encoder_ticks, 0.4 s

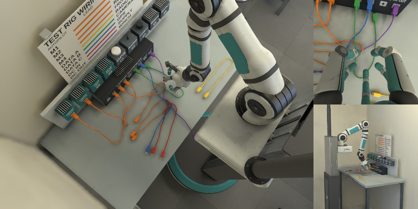R joints 10 54 140 -12 -40 135, 411 -25 933, 43 6 -90, -61 -71 -34, 52, tips 0 -34 147, 32 -10 146, 20 27 146, -20 28 147, -32 -10 147. Torso joints 918. Base. Camera 192 420 2126, 16 -24 -96, -79 -61 2
2159,2664,3646,1908,1592,3584,52,0,-34,147,32,-10,146,20,27,146,-20,28,147,-32,-10,147,918,0,0,2048

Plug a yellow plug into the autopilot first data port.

2166,2682,3634,1900,1597,3588,52,0,-34,146,32,-10,146,20,28,146,-20,28,147,-32,-10,146,918,0,0,2048
